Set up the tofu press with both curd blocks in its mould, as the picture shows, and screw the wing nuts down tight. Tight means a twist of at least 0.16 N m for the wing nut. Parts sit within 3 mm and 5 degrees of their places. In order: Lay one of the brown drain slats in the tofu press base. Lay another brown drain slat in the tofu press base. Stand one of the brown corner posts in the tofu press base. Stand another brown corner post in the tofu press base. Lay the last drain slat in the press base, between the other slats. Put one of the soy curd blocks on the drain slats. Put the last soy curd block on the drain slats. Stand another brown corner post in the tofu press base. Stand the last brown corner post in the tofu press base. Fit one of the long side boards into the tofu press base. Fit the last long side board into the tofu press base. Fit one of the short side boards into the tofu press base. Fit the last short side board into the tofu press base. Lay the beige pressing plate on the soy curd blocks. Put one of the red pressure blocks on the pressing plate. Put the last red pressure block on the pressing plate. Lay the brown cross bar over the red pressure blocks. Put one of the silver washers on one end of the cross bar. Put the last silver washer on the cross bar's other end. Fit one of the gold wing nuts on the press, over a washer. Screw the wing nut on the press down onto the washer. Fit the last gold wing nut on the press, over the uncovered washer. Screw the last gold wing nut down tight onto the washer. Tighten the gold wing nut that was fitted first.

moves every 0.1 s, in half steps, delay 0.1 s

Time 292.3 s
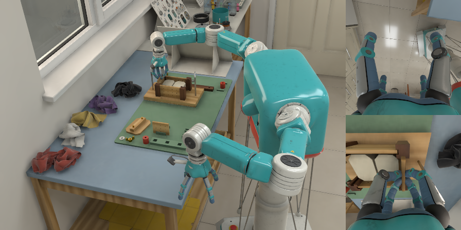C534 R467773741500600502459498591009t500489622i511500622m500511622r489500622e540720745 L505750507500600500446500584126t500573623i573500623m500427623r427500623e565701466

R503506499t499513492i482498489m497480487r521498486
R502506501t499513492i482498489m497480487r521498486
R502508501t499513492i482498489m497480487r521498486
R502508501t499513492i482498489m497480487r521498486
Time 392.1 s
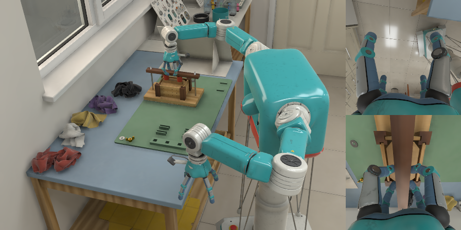C534 R483764734500600500410500457039t500472622i525500622m500524622r472500622e553716752 L505750507500600500446500584126t500573623i573500623m500427623r427500623e565701466

R500496500i474501487m498475488r526501489
Ri474501487m498475488r526501489
Ri474501487m498475488r526501489
Ri474501487m498475488r526501489
Ri474501487m498475488r526501489
Ri474501487m498475488r526501489
R502498501i474501487m498475488r526501489
R503498499i474501487m498475488r526501489
R503500499i474501487m498475488r526501489
R503502499t500519491i474501486m498475487r526501488
Ri474501486m498475487r526501488
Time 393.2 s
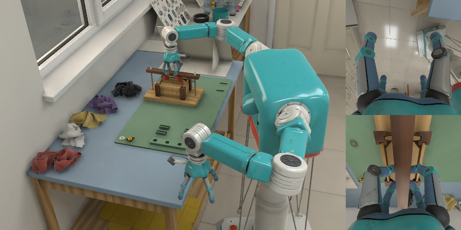C534 R483764734500600500409500457039t500472622i525500622m500524622r472500622e553716752 L505750507500600500446500584126t500573623i573500623m500427623r427500623e565701466

R504502500i474501487m498475488r526501489
Ri474501487m498475488r526501489
R502498501500500500500t500518492i474501487m498475488r526501489
Ri474501487m498475488r526501489
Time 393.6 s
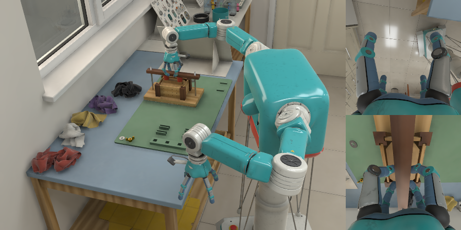C534 R484765734500600500410500457039t500472622i525500622m500524622r472500622e554716752 L505750507500600500446500584126t500573623i573500623m500427623r427500623e565701466

Ri474501487m498475488r526501489
Ri474501486m498475487r526501488
R500498500i474501486m498475487r526501488
Ri474501486m498475487r526501488
Ri475501487m498476488r525501489
Rt500509497i487501495m499488495r513501496
Rt500499500i500500501m500500501r500500501
Rt500498500i502500500m500502500r499500500
Rt500498500i503500500m500503500r498500500
Rt500497500i503500500m500503500r497500500
Rt500491500i512500500m500512500r491500500
Rt500488500i515500500m500515500r488500500
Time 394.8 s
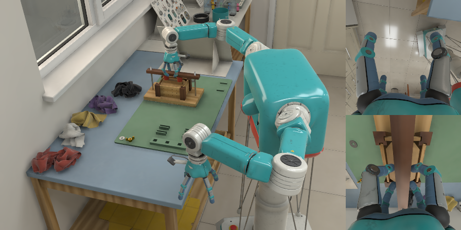C534 R483765734500600500410500457047t500468622i529500623m500529623r468500623e554716752 L505750507500600500446500584126t500573623i573500623m500427623r427500623e565701466

Rt500492500i511500500m500511500r491500500
Rt500498501i505500500m500505500r496500500
hold
Rr501500500
hold
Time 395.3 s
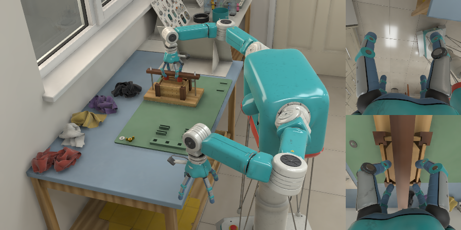C534 R483765734500600500410500457067t500460623i541500623m500540623r459500623e554716752 L505750507500600500446500584126t500573623i573500623m500427623r427500623e565701466

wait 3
R502482501
R502468501
R509456510
R516454522
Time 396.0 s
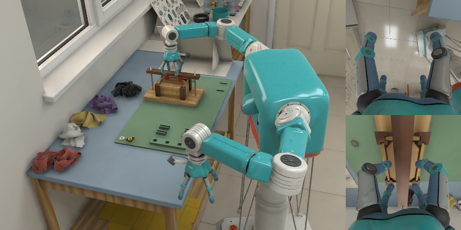C534 R484761734500600500410500457067t500460623i541500623m500540623r459500623e554714752 L505750507500600500446500584126t500573623i573500623m500427623r427500623e565701466

R528468541
R540490559
R545502567
R544506569
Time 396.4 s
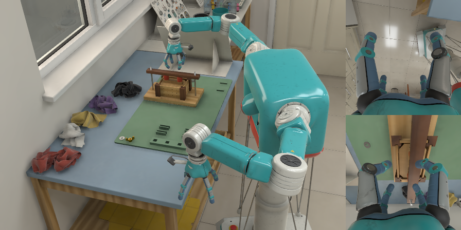C534 R490756745500600500410500457067t500460623i541500623m500540623r459500623e563707755 L505750507500600500446500584126t500573623i573500623m500427623r427500623e565701466

R543512567
R540518563
R539528556
R538538547
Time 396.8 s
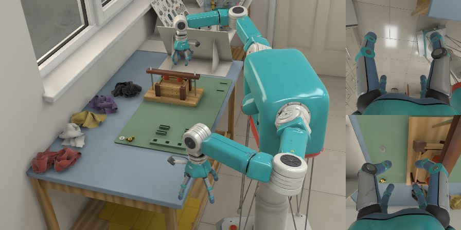C534 R499760759500600500410500457067t500460623i541500623m500540623r459500623e572700755 L505750507500600500446500584126t500573623i573500623m500427623r427500623e565701466

R542544544
R541548546500502500500
R536552546
R530558541
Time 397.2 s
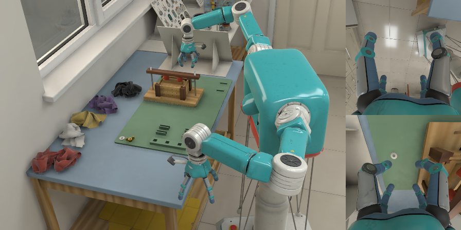C534 R508771769500600500409500458067t500460623i541500623m500540623r459500623e576696755 L505750507500600500446500584126t500573623i573500623m500427623r427500623e565701466

R520560528
R511560514
R502546505
R499534502
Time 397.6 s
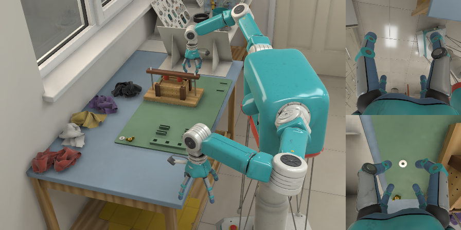C534 R511784774500600500409500458067t500460623i541500623m500540623r459500623e575703756 L505750507500600500446500584126t500573623i573500623m500427623r427500623e565701466

R498522499
R500516500
R500512500
R499510502
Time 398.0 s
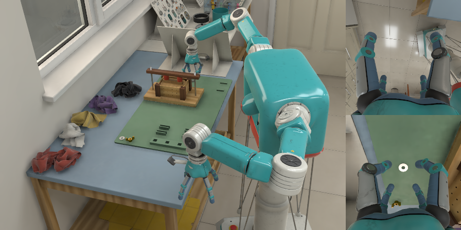C534 R511790774500600500409500458067t500460623i541500623m500540623r459500623e574706757 L505750507500600500446500584126t500573623i573500623m500427623r427500623e565701466

R500506500
R502504501
R502502501
R502502501
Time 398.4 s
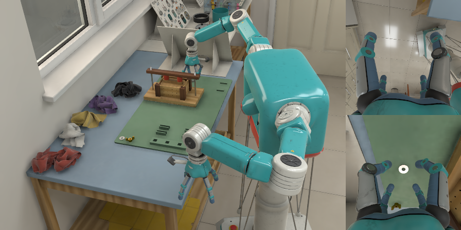C534 R511792775500600500409500458067t500460623i541500623m500540623r459500623e574708757 L505750507500600500446500584126t500573623i573500623m500427623r427500623e565701466

hold
hold
R500496500
hold
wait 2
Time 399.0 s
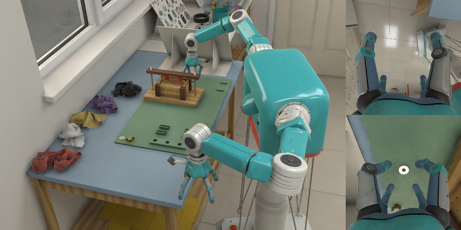C534 R511792775500600500409500458067t500460623i541500623m500540623r459500623e574708757 L505750507500600500446500584126t500573623i573500623m500427623r427500623e565701466

Rt500498500i503500501m500502501r497500501
Rt500490502i514500502m500510502r486500502
Rt500479502i532500499m500521502r468500499
Rt500475501i545500490m500525501r455500490
Rt500479498i540500485m500523498r460500485
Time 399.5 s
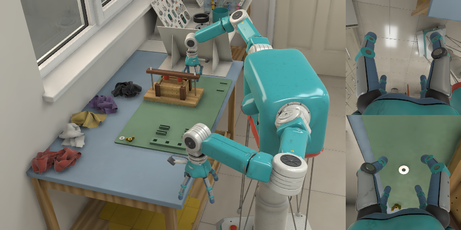C534 R511792775500600500409500458105t500441626i570500623m500559626r430500623e574708757 L505750507500600500446500584126t500573623i573500623m500427623r427500623e565701466

Ri520500490r479500490
Rt500492498i511500492r489500492
Rt500496499i507500494r493500495
Rt500499500
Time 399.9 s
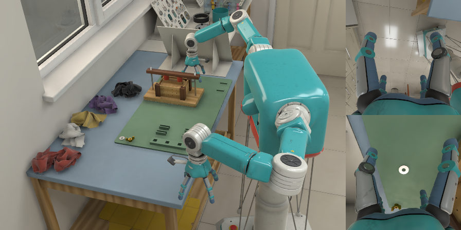C534 R511792775500600500409500458126t500427623i593500611m500572623r406500611e574708757 L505750507500600500446500584126t500573623i573500623m500427623r427500623e565701466

R500498500t500511500m500492500
R500500500t500513500m500488500
R500504500t500511500m500489500
R500504500t500508499m500490499
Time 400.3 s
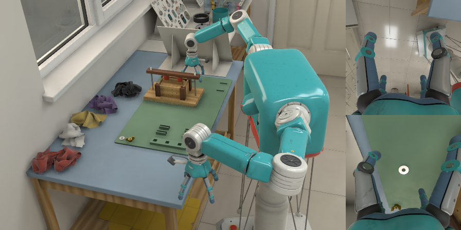C534 R511793775500600500409500458109t500439624i596500608m500561624r405500610e574709757 L505750507500600500446500584126t500573623i573500623m500427623r427500623e565701466

R501504498t500506500m500489500
R499504497t500505500m500489500
R501504498t500506500m500488500
R502502501t500507500m500489498
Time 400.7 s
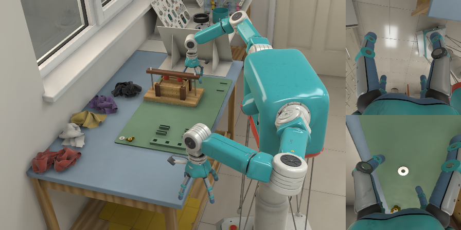C534 R510795774500600500409500458090t500446623i596500608m500549623r405500610e573710757 L505750507500600500446500584126t500573623i573500623m500427623r427500623e565701466

R502502501t500507500m500488495
R500502500t500507500m500488491
R500502500t500508499m500487490
Rt500508497m500489493
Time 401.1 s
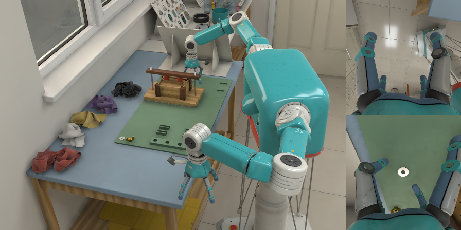C534 R510796774500600500409500458065t500455623i596500608m500533615r405500610e573711757 L505750507500600500446500584126t500573623i573500623m500427623r427500623e565701466

R503502499t500509494m500491496
R502502501t500510491m500497499
R502502501t500511491m500497499
Rt500510494
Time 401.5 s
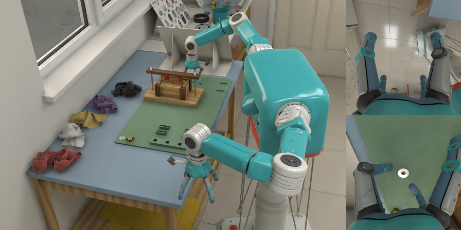C534 R510797775500600500409500458045t500468614i596500608m500526612r405500610e573711757 L505750507500600500446500584126t500573623i573500623m500427623r427500623e565701466

hold
Rt500498502i499500501m500493497r499500499
Rt500493503i500500501m500499500
Rt500500499
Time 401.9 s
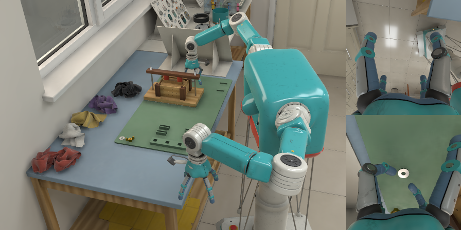C534 R510797774500600500409500458039t500470614i596500608m500522610r406500610e573711757 L505750507500600500446500584126t500573623i573500623m500427623r427500623e565701466

Rm500503501r498500498
R500498500
R500500500t500504499
R500502500i502500498r497500497
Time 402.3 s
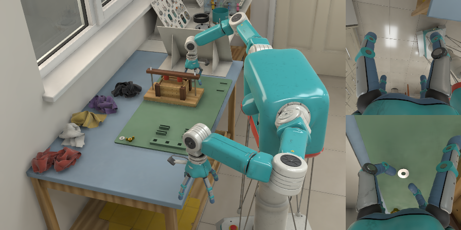C534 R510797774500600500409500458038t500473611i595500610m500525611r406500610e573712757 L505750507500600500446500584126t500573623i573500623m500427623r427500623e565701466

R503504499
R503504499
R503502499r498500498
R500502500
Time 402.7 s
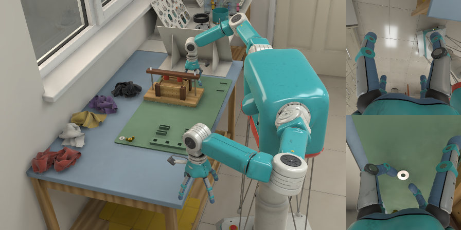C534 R511799774500600500409500458036t500475611i595500610m500525611r406500610e573713757 L505750507500600500446500584126t500573623i573500623m500427623r427500623e565701466

R500504500
R500504500
R500502500
R502500501
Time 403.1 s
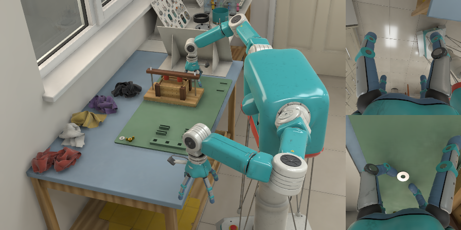C534 R510800774500600500409500458036t500475611i595500610m500525611r406500611e573714757 L505750507500600500446500584126t500573623i573500623m500427623r427500623e565701466

hold
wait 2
R500498500
R499500502
hold
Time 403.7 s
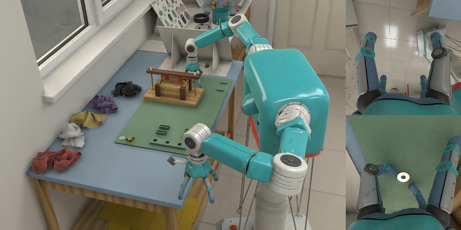C534 R510800774500600500409500458036t500475611i595500610m500525611r406500611e573714757 L505750507500600500446500584126t500573623i573500623m500427623r427500623e565701466

hold
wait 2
R501498498
R501500498
R502500501
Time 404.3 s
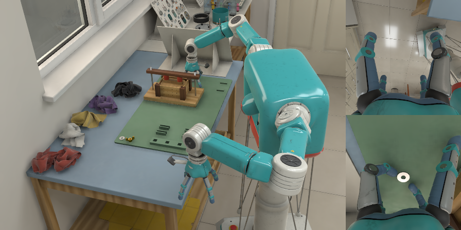C534 R510801774500600500409500458036t500475611i595500610m500525611r406500611e573715757 L505750507500600500446500584126t500573623i573500623m500427623r427500623e565701466

R502500501
hold
R500500500
hold
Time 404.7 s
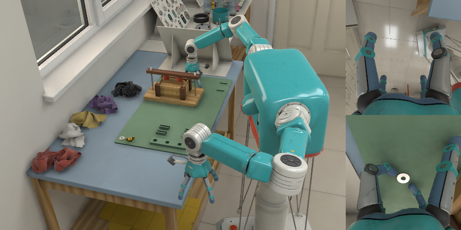C534 R510802774500600500409500458036t500475611i595500610m500525611r406500611e573715757 L505750507500600500446500584126t500573623i573500623m500427623r427500623e565701466

hold
hold
Rt500505500i501500499m500495500
hold
Rm500495500
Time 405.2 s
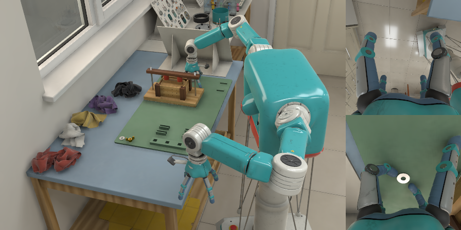C534 R510802774500600500409500458030t500479611i594500610m500522611r406500611e572715757 L505750507500600500446500584126t500573623i573500623m500427623r427500623e565701466

Rt500503500i502500498m500495500
Rt500503500m500495500
Rt500503500m500495500
Rt500504500m500495500
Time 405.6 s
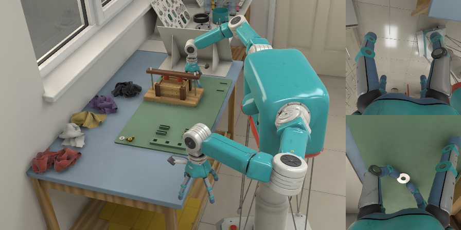C534 R510802774500600500409500458021t500482611i594500611m500517611r406500611e572715757 L505750507500600500446500584126t500573623i573500623m500427623r427500623e565701466

Rt500504500m500495500
Rt500501499i502500498m500498499r498500498
Rt500503497i499500500m500494496r500500499
Ri497500502m500494495r503500502
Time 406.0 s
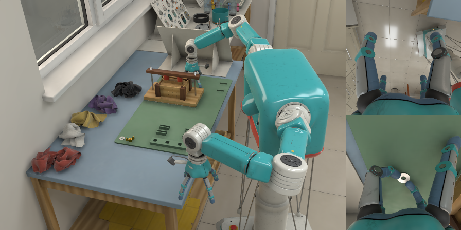C534 R510802774500600500409500458019t500483611i593500611m500515612r407500611e572715757 L505750507500600500446500584126t500573623i573500623m500427623r427500623e565701466

R502500501t500504497i496500503m500493496r504500503
Ri497500502r503500502
Ri498500502r503500502
Ri498500502
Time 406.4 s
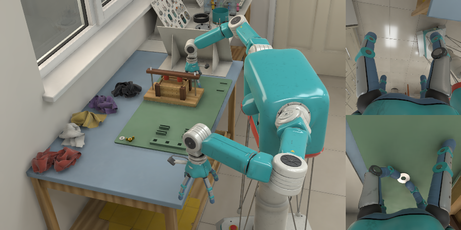C534 R510802775500600500409500458019t500483611i590500614m500515611r411500614e572715757 L505750507500600500446500584126t500573623i573500623m500427623r427500623e565701466

hold
R503500499
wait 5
R502492501500500500500
R502486501
R501482498
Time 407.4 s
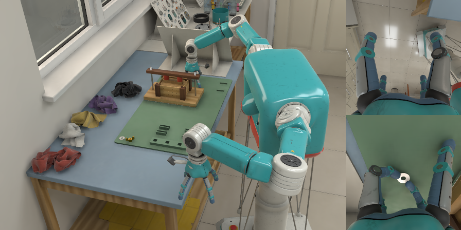C534 R510801775500600500409500458019t500483611i588500616m500515611r414500617e573714757 L505750507500600500446500584126t500573623i573500623m500427623r427500623e565701466

R501478498
R500476500
R498478499
R499484497
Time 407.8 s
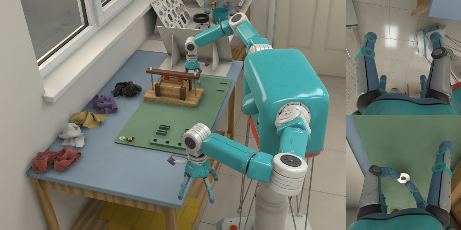C534 R510797775500600500409500458019t500483611i586500617m500515611r416500618e573711757 L505750507500600500446500584126t500573623i573500623m500427623r427500623e565701466

hold
hold
hold
R502486501
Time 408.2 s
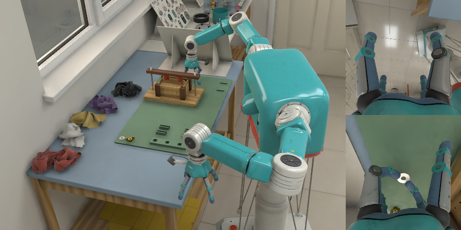C534 R510796774500600500409500458019t500483611i586500617m500515611r416500618e573711757 L505750507500600500446500584126t500573623i573500623m500427623r427500623e565701466

R502474501
R501458503
R501446503
R500436500
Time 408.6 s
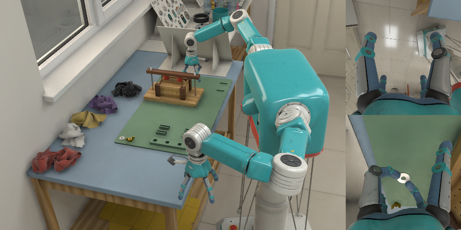C534 R510788775500600500409500458019t500483611i586500617m500515611r416500618e574705757 L505750507500600500446500584126t500573623i573500623m500427623r427500623e565701466

R501432494
R501430487
R505432485
R508434477
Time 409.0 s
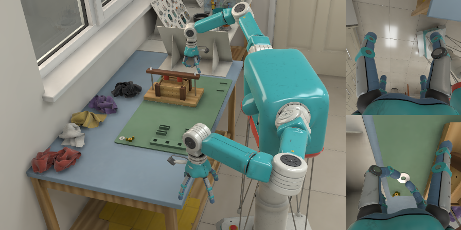C534 R510774772500600500409500458019t500483611i586500617m500515611r416500618e576695755 L505750507500600500446500584126t500573623i573500623m500427623r427500623e565701466

R508438471
R509440469
R508442466
R508446462
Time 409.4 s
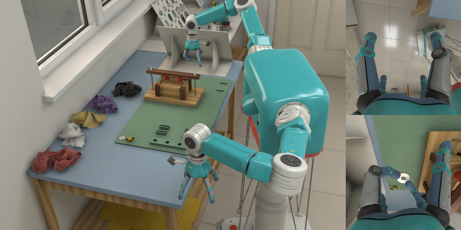C534 R512761766500600500409500458019t500483611i586500617m500515611r416500618e579683750 L505750507500600500446500584126t500573623i573500623m500427623r427500623e565701466

R508452458
R507462449
R506474441
R503486438
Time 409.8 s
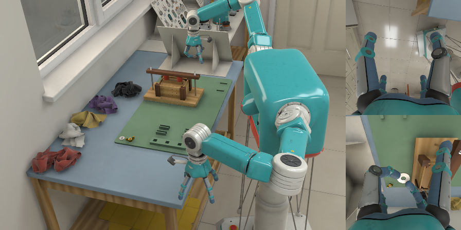C534 R513753754500600500409500458019t500483611i586500617m500515611r416500618e581675746 L505750507500600500446500584126t500573623i573500623m500427623r427500623e565701466

R499494436
R499496436
R501498437
R500496435
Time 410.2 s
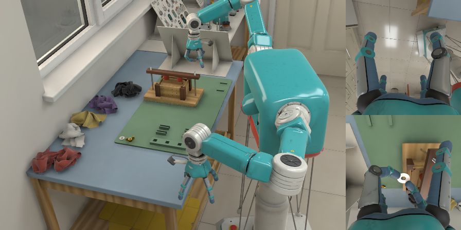C534 R513753741500600501409500458019t500483611i586500617m500515611r416500618e581674745 L505750507500600500446500584126t500573623i573500623m500427623r427500623e565701466

R500496435
R500496441
R498496449
R499502467
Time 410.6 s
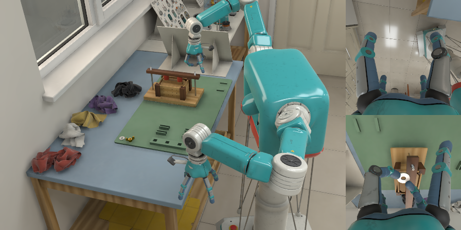C534 R513753728500600501409500458019t500483611i586500617m500515611r416500618e579676746 L505750507500600500446500584126t500573623i573500623m500427623r427500623e565701466

R502510481
R501514492
R499512497e493510506
R499508497
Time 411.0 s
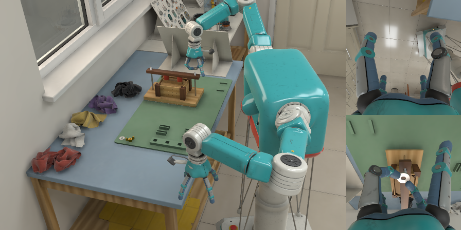C534 R513756725500600500409500458019t500483611i586500617m500515611r416500618e578679748 L505750507500600500446500584126t500573623i573500623m500427623r427500623e565701466

R501506498
R501506498
R500504500t500504498m500493495r497500498
R500502500
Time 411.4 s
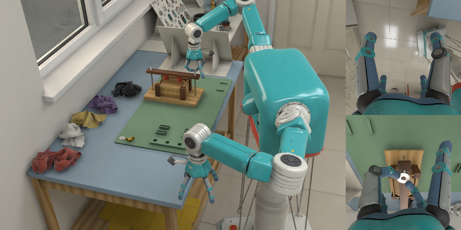C534 R512758725500600500409500458019t500483611i586500617m500515611r417500619e577681749 L505750507500600500446500584126t500573623i573500623m500427623r427500623e565701466

R500500500
hold
hold
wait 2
R500498500
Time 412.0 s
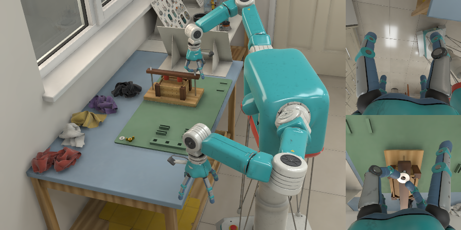C534 R512758725500600500409500458019t500483612i586500617m500515611r416500618e577682749 L505750507500600500446500584126t500573623i573500623m500427623r427500623e565701466

hold
R500498500
R498498499
hold
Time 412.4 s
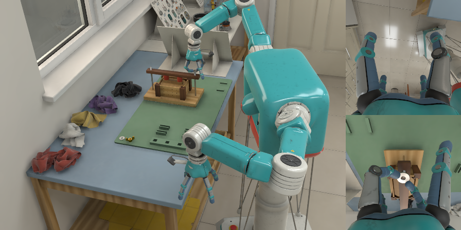C534 R512759724500600500409500458019t500483612i586500617m500515611r416500618e576683750 L505750507500600500446500584126t500573623i573500623m500427623r427500623e565701466

hold
hold
R501496498
hold
hold
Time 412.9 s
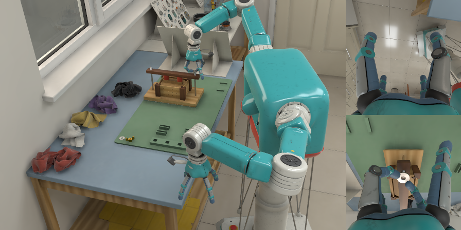C534 R512759724500600500409500458019t500483612i586500617m500515611r416500618e576684750 L505750507500600500446500584126t500573623i573500623m500427623r427500623e565701466

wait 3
Rm500494497
R501498498
R501500498
R502502501
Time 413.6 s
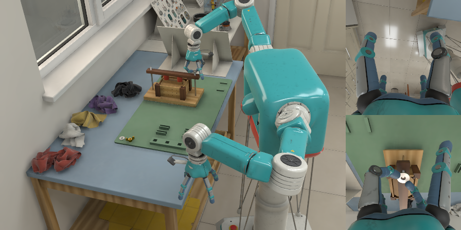C534 R512759724500600500409500458019t500483612i586500617m500515611r416500618e576685751 L505750507500600500446500584126t500573623i573500623m500427623r427500623e565701466

R502504501
R500504500
R500504500
R500504500
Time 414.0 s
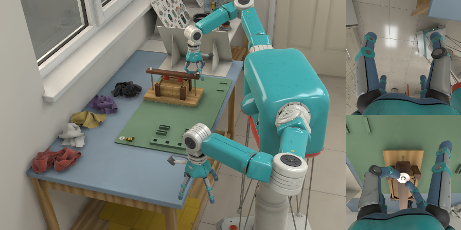C534 R512761724500600500409500458019t500483612i586500617m500515611r416500618e576688752 L505750507500600500446500584126t500573623i573500623m500427623r427500623e565701466

R501502498
R501502498
R502502501
hold
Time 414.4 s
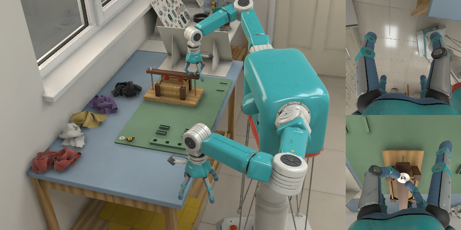C534 R512762724500600500409500458019t500483612i586500617m500515611r416500618e576690753 L505750507500600500446500584126t500573623i573500623m500427623r427500623e565701466

hold
hold
hold
R500496500
hold
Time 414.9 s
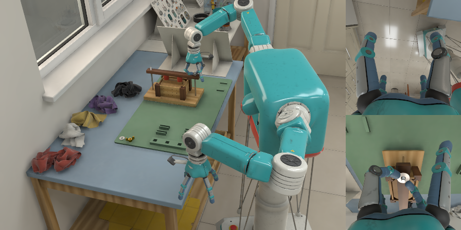C534 R512762724500600500409500458019t500483612i586500617m500515611r416500618e576690753 L505750507500600500446500584126t500573623i573500623m500427623r427500623e565701466

hold
hold
R500498500e498512504
R501500498
